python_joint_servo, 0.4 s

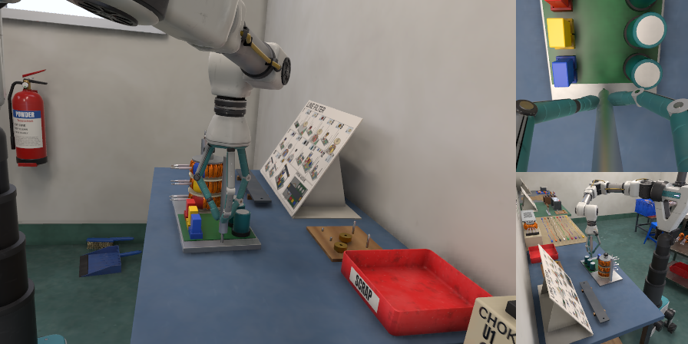R joints 84 71 -99 110 -98 76 -96, 420 -317 73, 0 0 -100, 71 -70 0, 10, tips 0 -9 199, 13 7 199, -9 6 199. Torso joints 412. Base. Camera 97 -971 373, 50 82 -27, 86 -50 9
arm.servo_j([1.461, 1.244, -1.731, 1.914, -1.708, 1.330, -1.671])
arm.gripper.move(0.010)
arm.move_thumb(0.000, -0.009, 0.199)
arm.move_index(0.013, 0.007, 0.199)
arm.move_middle(-0.009, 0.006, 0.199)
torso.move(0.412)
base.move(0.000, 0.000, 0.000)

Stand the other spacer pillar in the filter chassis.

arm.servo_j([1.458, 1.244, -1.731, 1.911, -1.712, 1.325, -1.673])
arm.gripper.move(0.012)
arm.move_thumb(0.002, 0.006, 0.193)
arm.move_index(-0.017, -0.008, 0.185)
arm.move_middle(0.013, -0.001, 0.190)
